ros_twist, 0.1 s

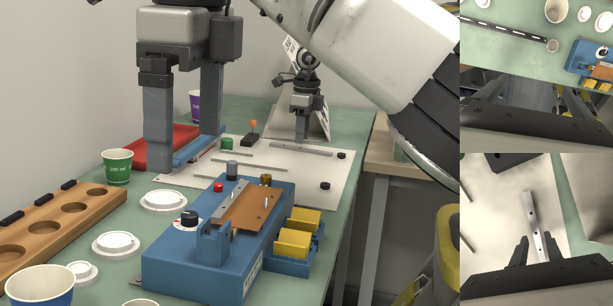R 344 -494 863, 0 0 -100, -10 -100 0, 32. L 302 393 1112, 0 0 -100, 0 -100 0, 110. Base. Camera 122 837 1261, 28 -90 -32, -95 -31 4

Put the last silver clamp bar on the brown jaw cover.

right_twist: {linear: {x: 0.002, y: -0.002, z: -0.028}, angular: {x: 0.00, y: 0.00, z: -0.04}}
right_gripper: {position: 0.032}
left_twist: {linear: {x: 0.000, y: 0.000, z: 0.000}, angular: {x: 0.00, y: 0.00, z: 0.00}}
left_gripper: {position: 0.110}
cmd_vel: {linear: {x: 0.000, y: 0.000}, angular: {z: 0.00}}
